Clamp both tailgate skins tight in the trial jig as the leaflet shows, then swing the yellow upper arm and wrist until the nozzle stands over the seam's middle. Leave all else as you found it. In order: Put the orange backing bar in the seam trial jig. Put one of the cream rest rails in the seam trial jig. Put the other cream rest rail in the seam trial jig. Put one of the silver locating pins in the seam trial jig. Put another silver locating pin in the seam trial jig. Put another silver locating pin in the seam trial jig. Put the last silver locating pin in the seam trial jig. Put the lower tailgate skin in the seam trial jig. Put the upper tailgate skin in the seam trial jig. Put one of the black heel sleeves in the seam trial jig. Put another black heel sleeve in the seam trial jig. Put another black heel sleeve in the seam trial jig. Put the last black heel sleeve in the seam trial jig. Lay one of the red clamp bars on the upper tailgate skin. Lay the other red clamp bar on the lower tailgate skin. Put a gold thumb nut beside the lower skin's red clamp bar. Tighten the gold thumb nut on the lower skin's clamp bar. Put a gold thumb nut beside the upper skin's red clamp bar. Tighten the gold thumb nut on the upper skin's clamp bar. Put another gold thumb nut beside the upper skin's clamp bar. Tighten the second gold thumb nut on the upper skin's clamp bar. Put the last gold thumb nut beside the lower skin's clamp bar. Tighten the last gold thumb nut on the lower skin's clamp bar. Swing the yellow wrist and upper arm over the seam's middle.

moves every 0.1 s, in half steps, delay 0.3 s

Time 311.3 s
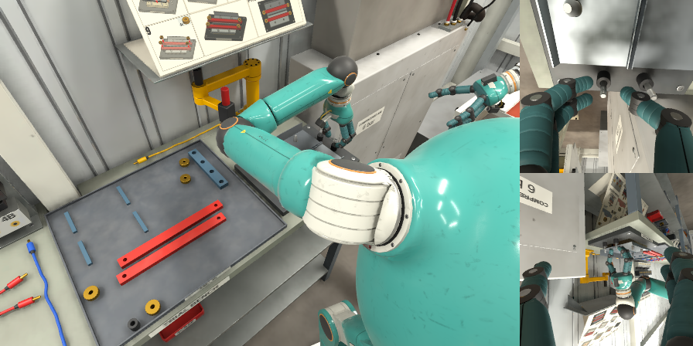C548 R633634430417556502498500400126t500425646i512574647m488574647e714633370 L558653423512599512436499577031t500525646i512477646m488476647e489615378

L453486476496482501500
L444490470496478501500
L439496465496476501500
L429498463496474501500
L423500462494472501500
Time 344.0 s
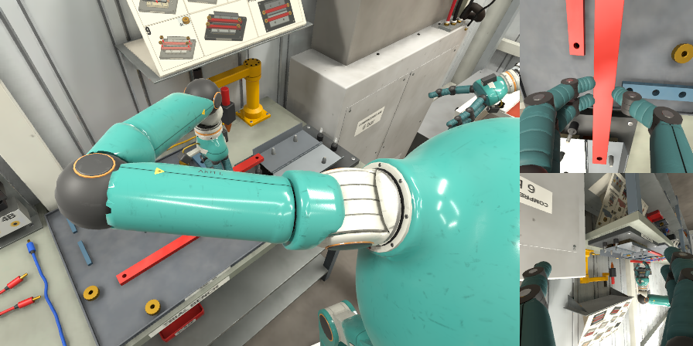C548 R633634430417556502498500400126t500425646i512574647m488574647e714633370 L478648378503600497436504577018t500515645i512480646m488479646e452581311

L541496532
L542498530
L544498530
L542496530
L539494533
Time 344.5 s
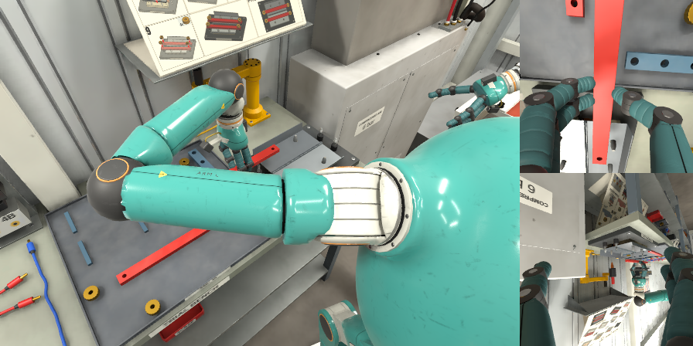C548 R633634430417556502498500400126t500425646i512574647m488574647e714633370 L490648388503600497437504577018t500515645i512480646m488479646e452594324

L539494531
L542494530
L542496530
L543498534
L541498533e520504550
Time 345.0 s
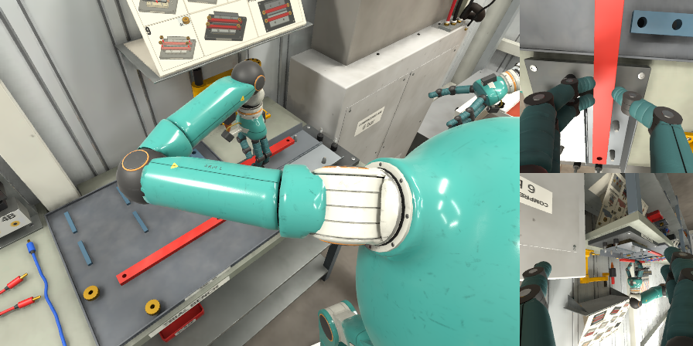C548 R633634430417556502498500400126t500425646i512574647m488574647e714633370 L500648396503600497437504577018t500515645i512480646m488480646e456601338

L539496531e518492546
L540496529e521494544
L538494529
L538498529
L536498529e524496539
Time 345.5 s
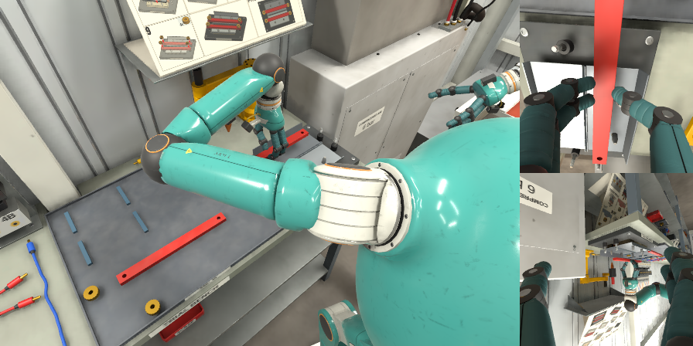C548 R633634430417556501498500400126t500425646i512574647m488574647e714633370 L511648405503600497437504577018t500515645i512480646m488479646e462603352

L530498524e519488532
L523498518e514488523
L520500516e513494519
L518500513
L516500511
